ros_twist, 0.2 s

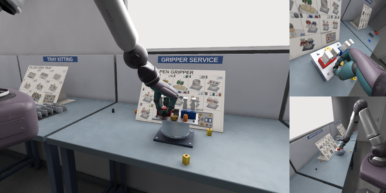R 527 -167 122, 12 13 -98, 71 -70 0, 4, tips 15 33 124, 16 59 125, 7 46 63, -10 43 56, -22 42 51. Base. Camera 38 -441 311, 78 59 -23, 60 -80 1

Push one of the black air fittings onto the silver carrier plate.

twist: {linear: {x: 0.000, y: 0.001, z: -0.010}, angular: {x: 0.00, y: 0.00, z: 0.00}}
gripper: {position: 0.000}
thumb: {thumb_x: 0.000, thumb_y: 0.000, thumb_z: 0.000}
index: {index_x: 0.000, index_y: 0.000, index_z: 0.000}
middle: {middle_x: 0.000, middle_y: 0.000, middle_z: 0.000}
ring: {ring_x: 0.000, ring_y: 0.000, ring_z: 0.000}
little: {little_x: 0.000, little_y: 0.000, little_z: 0.000}
cmd_vel: {linear: {x: 0.000, y: 0.000}, angular: {z: 0.00}}
